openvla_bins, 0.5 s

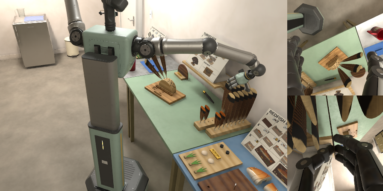R 595 -73 1561, -36 33 87, -90 13 -42, 0, tips 0 -10 144, 23 6 146, 0 6 146, -23 6 147. L -256 -544 1854, -1 84 54, 17 -53 83, 126, tips 0 76 145, 23 -74 147, 0 -74 147, -23 -74 147. Base. Camera 1120, 1 -84 -54

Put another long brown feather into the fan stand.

92 104 125 128 127 129 1 128 128 128 128 128 128 128 128 128 128 128 128 128 128 128 128 128 128 255 128 128 128 128 128 128 128 128 128 128 128 128 128 128 128
